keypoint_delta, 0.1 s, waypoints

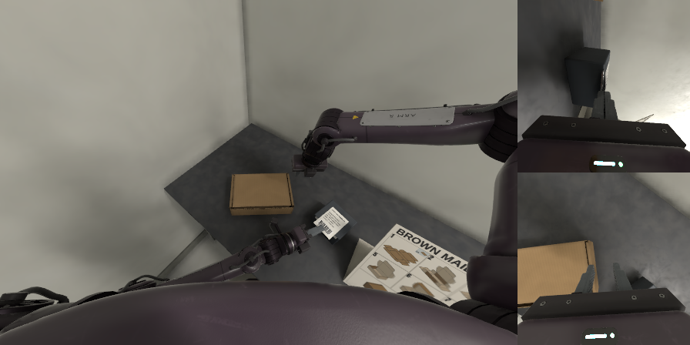R 172 548 409, 0 97 26, 100 0 0, 34. L 222 626 214, 91 13 39, 11 -99 8, 0. Base. Head 0 53. Camera 708, 0 80 60, 100 0 0

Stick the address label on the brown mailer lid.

R499500500501500500501500500 L500500499498505501499496501 B500500500 E502500
